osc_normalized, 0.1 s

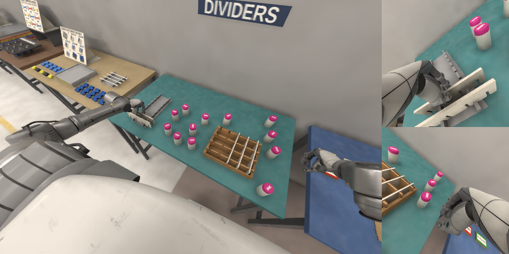R 513 -357 172, 0 0 -100, 100 0 0, 16, tips 16 35 134, 26 67 135, 7 67 135, -11 44 71. L 541 601 61, 0 0 -100, -99 10 0, 3, tips 17 -38 135, 26 -57 136, 7 -58 135, -11 -43 71. Base. Camera 122 31 734, 54 24 -80, 41 -91 0

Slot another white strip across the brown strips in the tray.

[0.000, 0.000, 0.000, 0.000, 0.000, 0.000, 0.68, 0.000, 0.000, 0.000, 0.000, 0.000, 0.000, 0.000, 0.000, 0.000, 0.000, 0.000, 0.000, 0.001, 0.001, 0.068, 0.000, 0.000, 0.000, 1.00, 0.004, -0.017, -0.009, -0.002, 0.008, -0.003, 0.001, 0.006, -0.004, 0.000, 0.000, 0.000, 0.000, 0.000, 0.000]
